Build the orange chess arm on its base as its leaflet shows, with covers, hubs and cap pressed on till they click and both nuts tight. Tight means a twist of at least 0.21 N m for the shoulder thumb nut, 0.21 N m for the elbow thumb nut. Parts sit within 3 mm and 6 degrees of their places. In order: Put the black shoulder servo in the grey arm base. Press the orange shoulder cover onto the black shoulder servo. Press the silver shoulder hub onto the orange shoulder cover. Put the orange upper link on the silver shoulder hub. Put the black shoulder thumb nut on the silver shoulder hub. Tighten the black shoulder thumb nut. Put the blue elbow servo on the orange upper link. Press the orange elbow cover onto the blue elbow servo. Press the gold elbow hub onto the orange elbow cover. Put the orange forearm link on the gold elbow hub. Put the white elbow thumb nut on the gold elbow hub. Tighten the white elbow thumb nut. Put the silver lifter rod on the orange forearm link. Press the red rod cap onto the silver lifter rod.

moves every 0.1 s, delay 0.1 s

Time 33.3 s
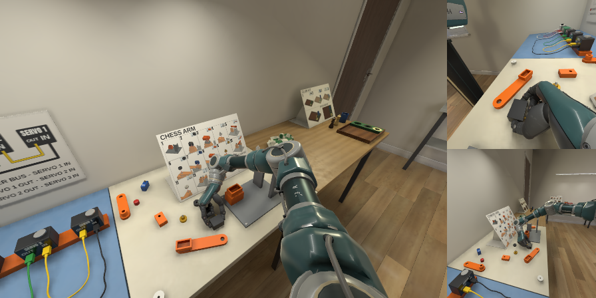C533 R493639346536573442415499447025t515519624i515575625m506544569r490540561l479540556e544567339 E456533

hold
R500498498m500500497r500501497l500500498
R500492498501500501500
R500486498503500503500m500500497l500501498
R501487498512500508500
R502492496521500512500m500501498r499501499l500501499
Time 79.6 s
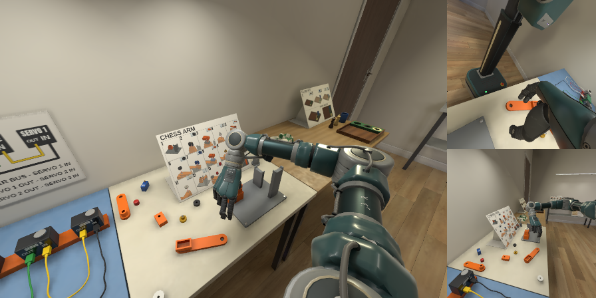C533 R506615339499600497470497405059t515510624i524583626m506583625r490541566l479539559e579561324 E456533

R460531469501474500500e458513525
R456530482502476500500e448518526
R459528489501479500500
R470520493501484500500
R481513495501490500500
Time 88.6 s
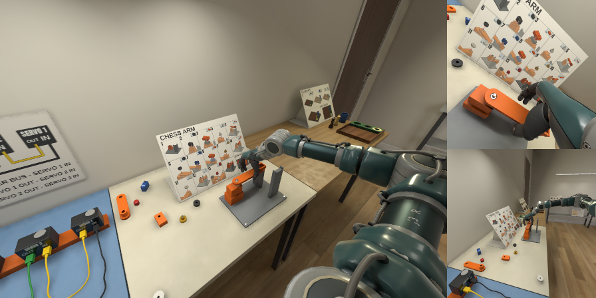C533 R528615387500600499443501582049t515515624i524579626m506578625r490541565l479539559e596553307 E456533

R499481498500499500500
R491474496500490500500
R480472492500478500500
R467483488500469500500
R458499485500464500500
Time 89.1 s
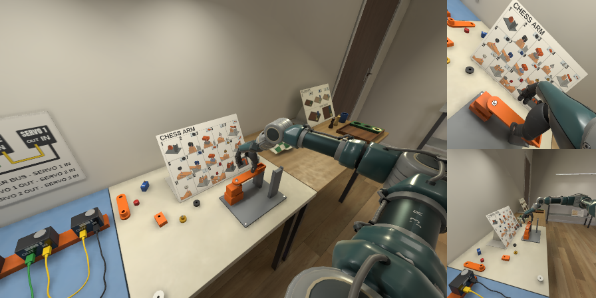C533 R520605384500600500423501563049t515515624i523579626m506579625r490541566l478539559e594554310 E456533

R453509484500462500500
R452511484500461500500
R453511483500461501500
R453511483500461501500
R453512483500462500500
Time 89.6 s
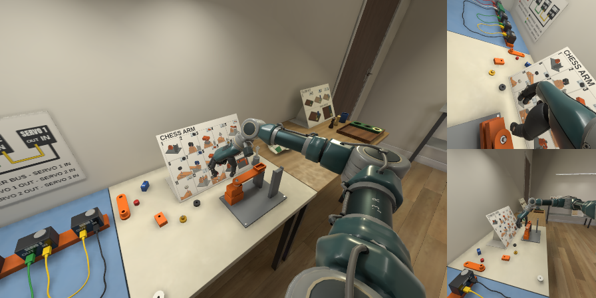C533 R496610376500600500400500498049t515515624i523579626m506579625r490541566l478539559e579560324 E456533

R453513483500462500500e453513529
R457519484500461500500e448512527
R462526486500461500500
R472534489500464500500
R481538492501469501500
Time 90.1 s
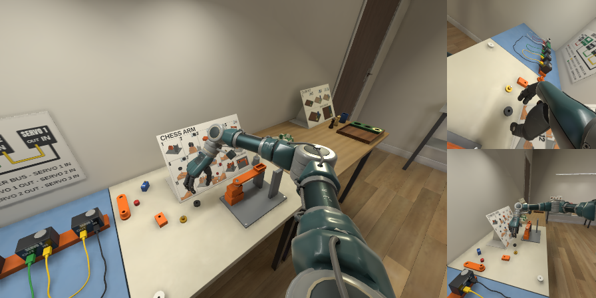C533 R476620369500600499421499439049t515515624i523579626m506579625r490541566l478539559e558566335 E456533

R491533495501480501500
R497525497
R500514498
hold
R500500499500500499500
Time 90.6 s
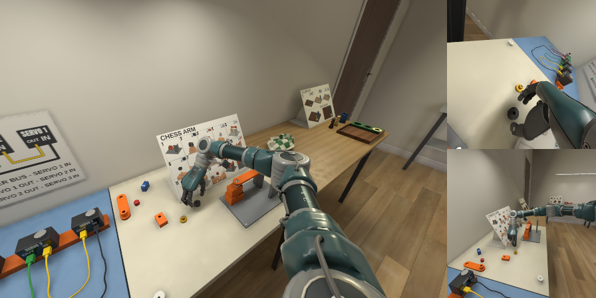C533 R473634368499600499437499422049t515515624i523579626m506579625r490541566l478539559e546573338 E456533

hold
hold
hold
R500504498t500505500i500495500m500496500
R500509499500499501500m500495500
R500512499t500505500i500494500m500495500
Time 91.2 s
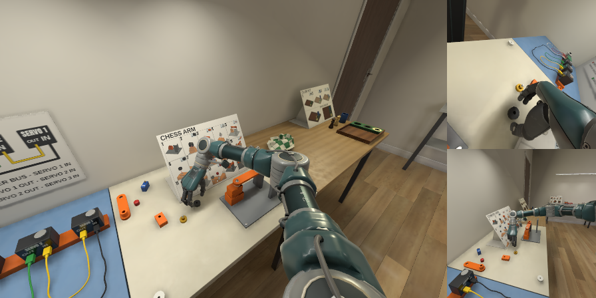C533 R473634368500600499437499422047t515516624i523578626m506578625r490541566l478539559e545573338 E456533

R500511499t500504500i500494500m500495500e496502501
R501509498t500504500i500494500m500495500
R500505499t500504500i500494500m500495500
Rt500504500i500494500m500495500
Rt499504500i500494500m500495500
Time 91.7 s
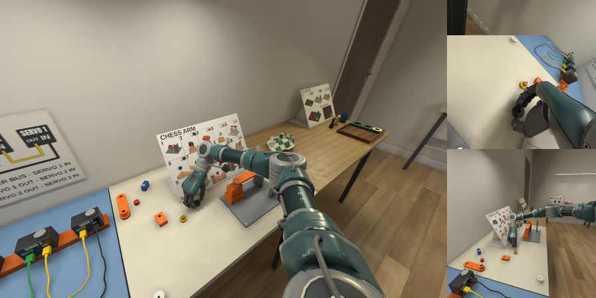C533 R473639368499600499438499422030t516523624i524568626m506569625r490541566l478539559e544574338 E456533

Rt499504500i500493500m500495500
Rt500499500i500499499m500495500
Rt501502500i500497499m500499500
Rt501509498i499495498m500499499
Rt501515496i499493498m500497498r500500497l501500497
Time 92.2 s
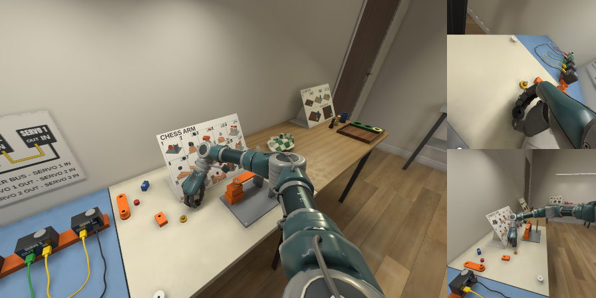C533 R472639368499600499438499421025t515523625i524563626m506563626r490541566l478539559e544574338 E456533

Rt501513497
Ri499493498m500496498r500500497
Ri499492498m500495498r500500497l501500498
R500498498l501500498
R501490499
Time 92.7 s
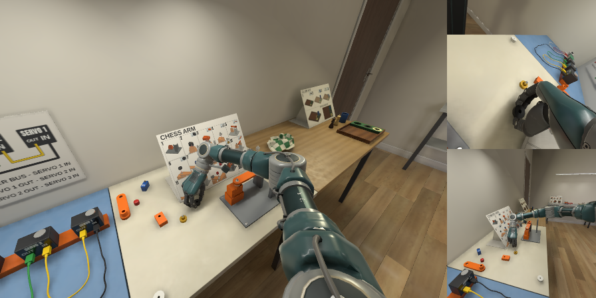C533 R472640368499600499438499421023t514526624i524563626m506564625r490541562l479539556e544574338 E456533

R504479499501501500500t502511498r500500497l500500498
R513466501501504500500
R525458503500507500500
R540457506499508500500t502512497r500501498l500501498
R551461507499509500500t503513497
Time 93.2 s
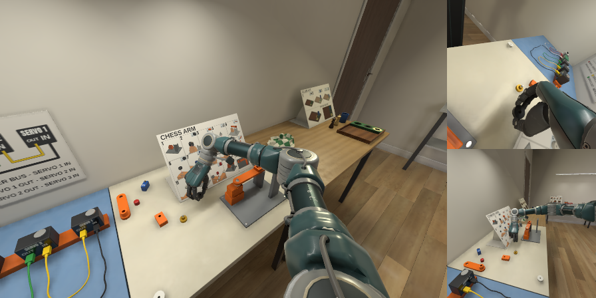C533 R480625369499600500433499426023t514525624i524563626m506563625r490540558l479539553e556568336 E456533

R555464509500509500500t503515496i498492497m500495498
R555465509500509500500i498491497m500494498r499501499l500501499
R552468508500509500500t502515496
R547474506500508500500r499501499
R531491504500505500500r500501499l500501500
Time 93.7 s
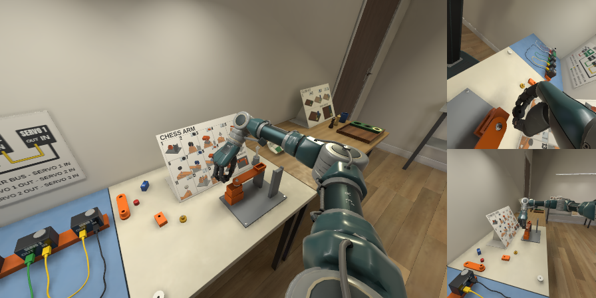C533 R508607374498600500422499438022t515526624i524563626m506563625r490542556l478541551e575561327 E456533

R514508501
R503511500
R501504499500501499500
hold
hold
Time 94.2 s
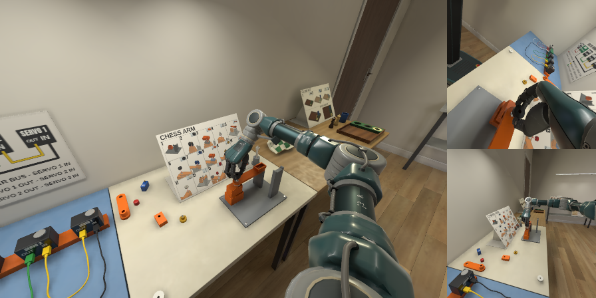C533 R514608375498600500420499441022t515526624i524563626m506563625r490543556l478542551e577561326 E456533

hold
hold
R500501499499500499500
R500502499498500499500
R500503499
R500503498
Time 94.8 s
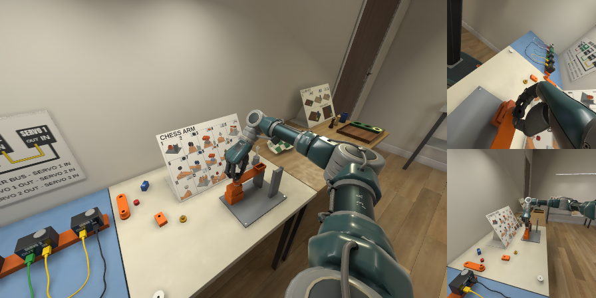C533 R514609375500600498419499441022t515526624i524563626m506563625r490543556l478542551e576561326 E456533

R500504498
R500504498
hold
hold
R500501499
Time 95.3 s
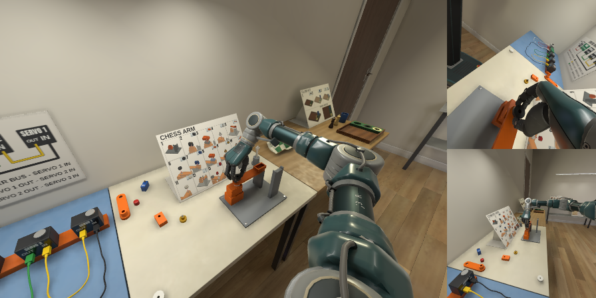C533 R514611375499600498419498441022t515526624i524563626m506563625r490543556l478542551e576561327 E456533

hold
R500501499500503499500
R500501499501522499500
R500502498501543499500
R502500498501553500500
R501499498501554500500
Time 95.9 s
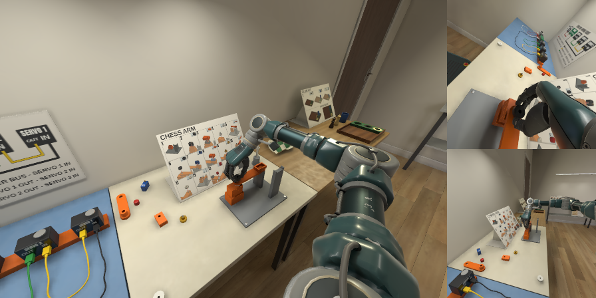C533 R514611375501600499405500468022t514526624i524563626m506563625r490543556l478542551e583559321 E456533

R500499499501550500500
R500499498502545500500e519491479
R501499498502542500500
R501499498501540501500
R500500498501539500500t504515497
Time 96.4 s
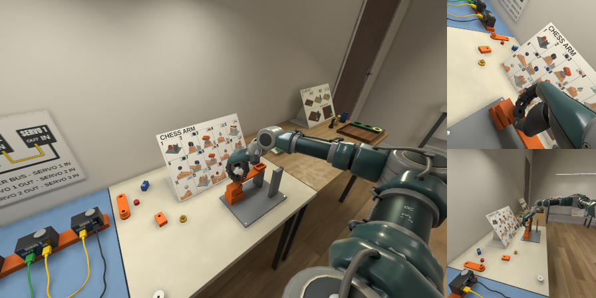C533 R514611376501600499418501557022t514526624i524563626m506564625r490543556l478542551e595552309 E456533

R500500498500539500500
R500499498500541500500
R500500498501543500500
R499500499501547499500
R499500499500552499500
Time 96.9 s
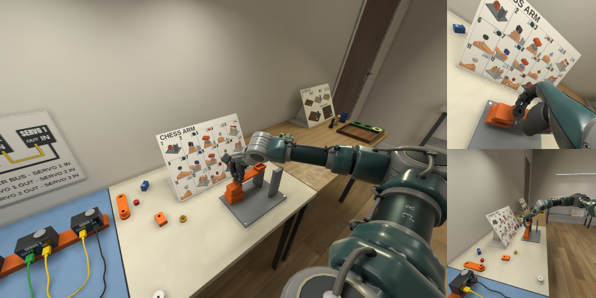C533 R515611376500600500470500595022t514526625i524563626m506564625r490543556l478542551e593553311 E456533

R499500499500555499500
R500500498500556499500e461519534
R500499498500557499500t505515496
R499499498500556499500e458513528
R499500498500545499500e466503521
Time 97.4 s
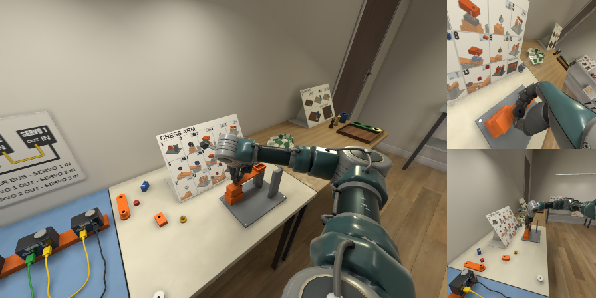C533 R515612376500600499562501579022t515526625i524563626m506564625r490543556l478542551e577562326 E456533

R499499498500532499500e476487515
R499499498500525499500e482480511
R500499499500524499500
R500499499500525500500
R500499499500534500500
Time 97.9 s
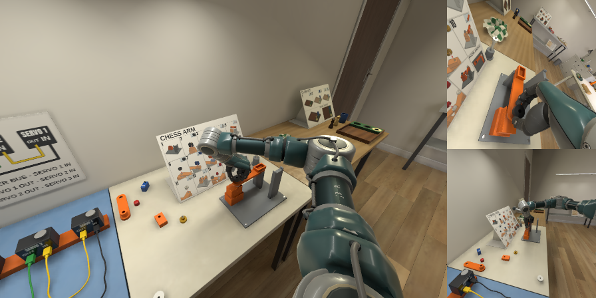C533 R515613376500600499597500524022t516527624i524563626m506564625r490543556l478542551e562557334 E456533

R500499499500544500500e472469509
R500498499500534499500
Rt502515496
hold
hold
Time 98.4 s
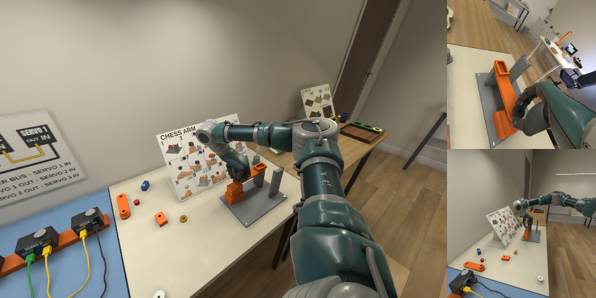C533 R515612375500600499597499476022t516526624i524563626m506564625r490543556l478542551e555549336 E456533

hold
R499499499500498500500t502512497i498492498m500495498
R499499499500493500500t501505499i499497499m500498499
R500499499500475501500t500499500i500501500m500501500
R501499499500456501500t500499500m500501500
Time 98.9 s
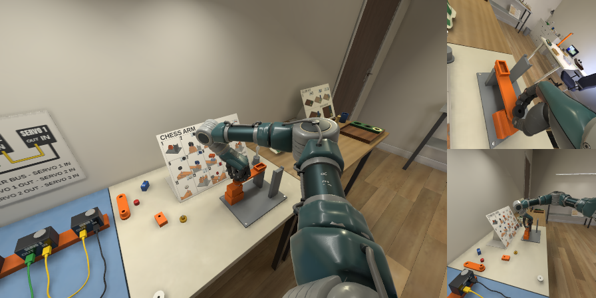C533 R515612376500600498599499485023t516526625i524564626m506564625r490543556l478542551e557549336 E456533

R501499498501446500500t500498500i500501500m500502500e531500487
R500499498501444500500t500498500i500502500m500502500
R499499498500444500500t499496500i500504500m500504500
R500500498500445500500t499498500
R500499498500445500500t499500500i500504500r500499502l500499502
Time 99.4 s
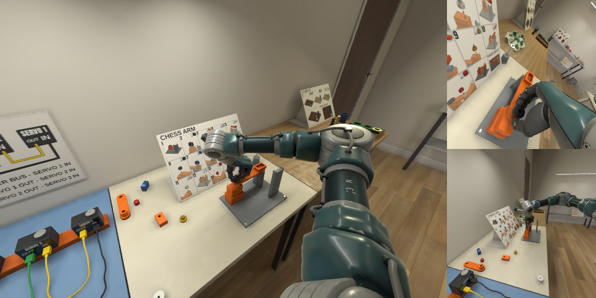C533 R515612376500600499575501566030t516522625i524567626m506567625r490543556l478542551e572551329 E456533

R500499498500445500500m500501500r500499504l501498503
R500499499500445501500i500501500m500501500r500497505l501498506
R500500499500446501500t500501500r500499506l500499504
R500500499501450501500l500500502
R500500499501454501500r500501503l500500502
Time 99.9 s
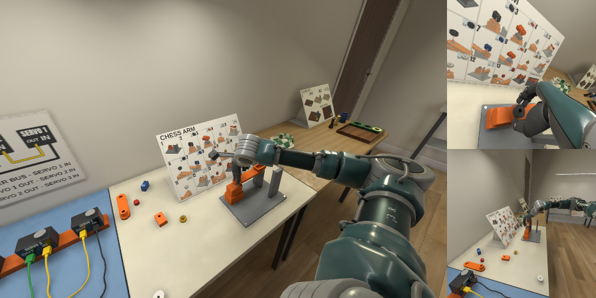C533 R514612376501600499476501597033t515523625i524571626m506570625r490540563l478540557e593562311 E456533

R501500499500456501500r500500502
R501499500499456501500r500500502
R500499500499457501500l501500501
R499499500500457501500
R499499499500456501500l500500501
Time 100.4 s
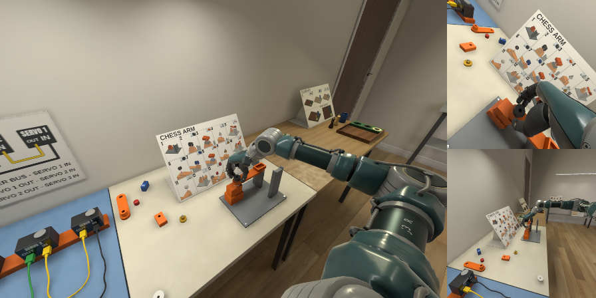C533 R514612376501600500414501550033t515523625i524571626m506570625r490541566l479540559e594562310 E456533

R500499499499454501500
R500499499499449500500
R500499499500445500500
R499499498500444501500
R499499498500444500500e453483533
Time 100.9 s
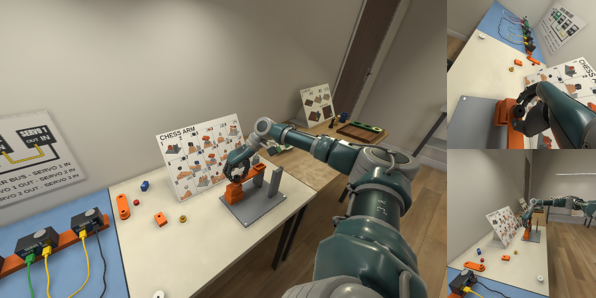C533 R514612376500600500404500473033t515523625i524571626m506570625r490541566l478540559e584557320 E456533

R499499498500444500500
R500498499500444500500
R501500498500444499500
R500500498500444498500e458492516
R500500498500444498500
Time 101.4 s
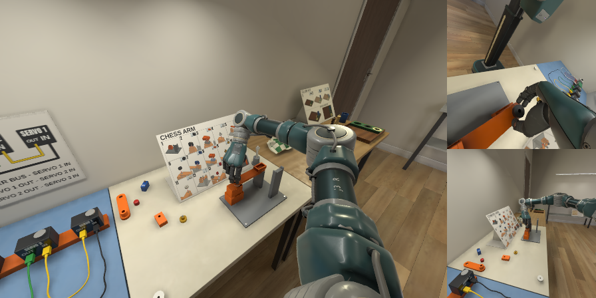C533 R514612376497600499472499404033t515523625i524571626m506570625r490541566l478540559e561551334 E456533

R500498498500452499500e475491507
R501499498500473499500
R502499499501491499500
hold
hold
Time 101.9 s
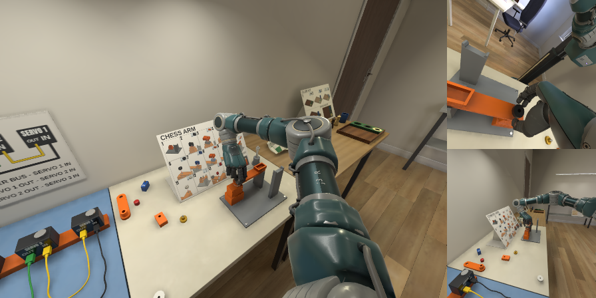C533 R514612375498600499535499406033t515523625i524571626m506570625r490541566l478540559e552548337 E456533

R499499498500500499500
Rt500503500i499496500m500498500
R500500498500501500500t500506500i499493500m500495500
R501500499500503500500i500493500
R501500499500505500500t500502500i500498499m500495500
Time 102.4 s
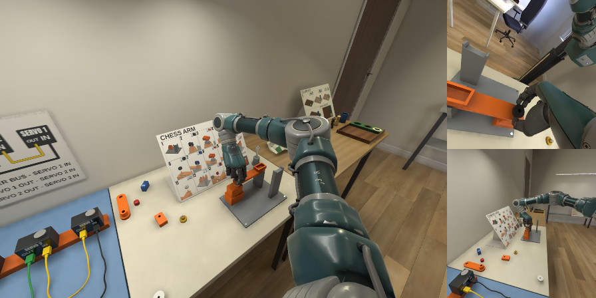C533 R514612375499600499535499406027t515525625i524567626m506568625r490541566l478540559e552548337 E456533

R501499499501505500500t501505499i500496499m500499500
R501499499501509500500t501511497i499493498m500498498r500500498l501500498
R500499498500514500500t502514496i499492498m500496498r500500497
R500500498500528500500t502510497i499493498m500497498r500500497l501500497
R500500498500542500500m500496499r500500497
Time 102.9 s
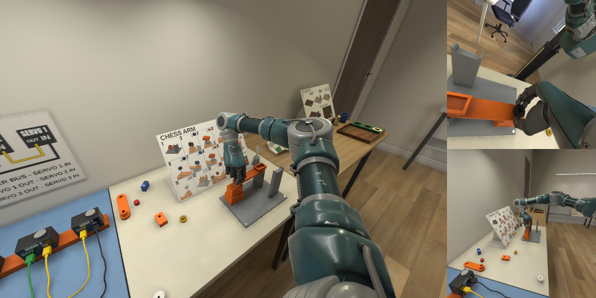C533 R514612376499600499521499402023t514528624i524566626m506566625r490541564l479540558e553549337 E456533

R501499499500551500500t503510498r500500497l501500498e528503489
R501499499500553500500t503512497i498492498r500500497l500500498
R500499498501554500500t503513497m500495498r500500497l500500498
R500499498501554500500t503514496i498491497l500500498
R500499498501554501500r500501497l500501498
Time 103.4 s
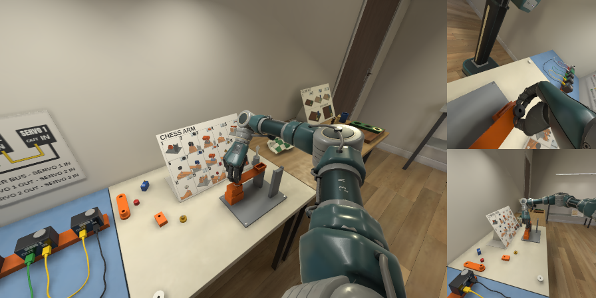C533 R514612376500600499431500428023t515528624i524566626m506565625r490540559l479540554e574553328 E456533

R500500499501553501500l500501498
R500499498501553501500
R500499498501554500500
R500499498501551500500t503514497r499501499l500501499
R500499499501547501500
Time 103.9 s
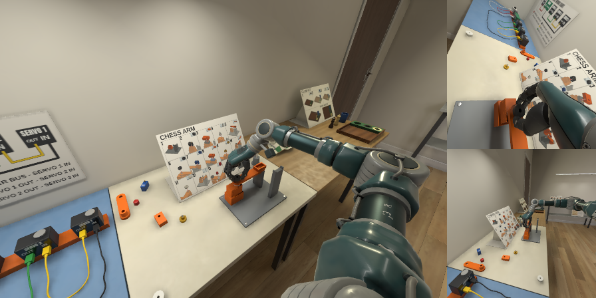C533 R514612376500600499401501516022t515528624i524566625m507565625r490541557l478541552e592561312 E456533

R499499499501545501500e512510483
R499499498501544500500
R499499498501543500500
R499500498500544500500
R499499499500545500500
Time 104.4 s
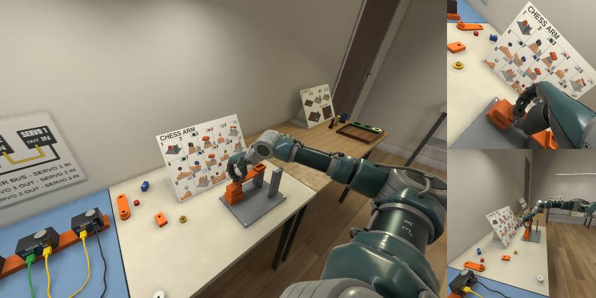C533 R514613376500600499437501577022t515528624i524566625m507565625r490542556l478542551e596564308 E456533

R499499499500548500500
R499500499500552500500
R499500499500554499500
R499499499500554499500
R499499499500554499500
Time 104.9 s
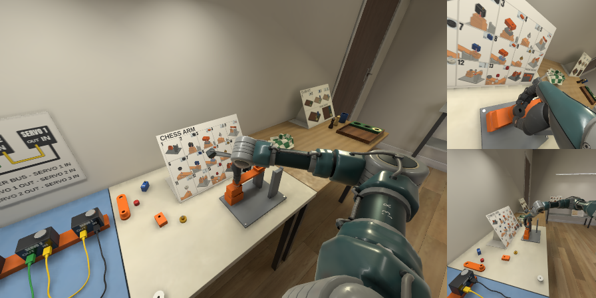C533 R514613376499600499521501598022t515528624i524566625m507565624r490542556l478542551e586558319 E456533

R499500499500554499500e458485529
R500500498499554499500
R500499498499554499500
R500500498499554499500
R500500498499553499500e466494514
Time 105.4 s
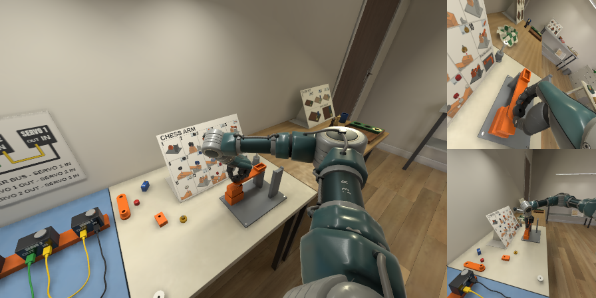C533 R515612376499600500592501539022t515528625i524565625m507565624r490542556l478542551e566552332 E456533

R500499498499540499500
R500499499499520500500t504514496r500501499
R500499498
R500499498
hold
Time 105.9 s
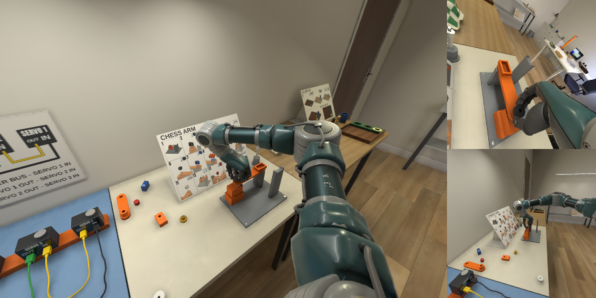C533 R515612376500600499599500484022t516528624i524565625m507565624r490543556l478542551e556550336 E456533

Ri499491498
R500499499500499500500t501507498i499496499m500498499
R500499499500497500500t500499500i499500500m500501500
R500499499500483500500t500499500i500501500e507496497
R500499498500462500500t500499500i500502500m500502500
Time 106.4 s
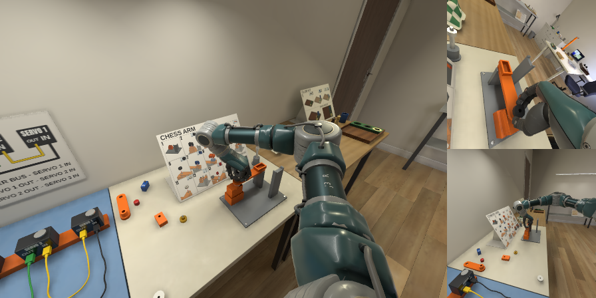C533 R515612376500600499599500488025t516526624i523566626m506566624r490543556l478542551e557550336 E456533

R500499498500449500500t500498500i500502500m500502500
R501499498500445500500t500497500i500503500m500503500
R500499498501444500500
R500499498501444500500t500498500r500499504l500499503
R500499498500444500500t499500500
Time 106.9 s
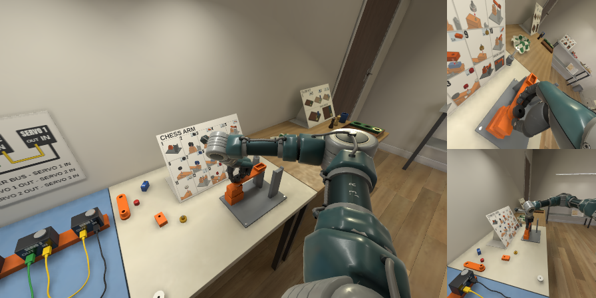C533 R515612376500600499561500579032t516523624i524570626m506570625r490542556l478541552e576554326 E456533

R500499499500444500500t499500500r500498506l501498506
R500499499500445501500m500501501r500499504
R501500499500446501500r500500504l500500503e532519465
R500500499501449501500r500500503l500500502
R500499499501453502500
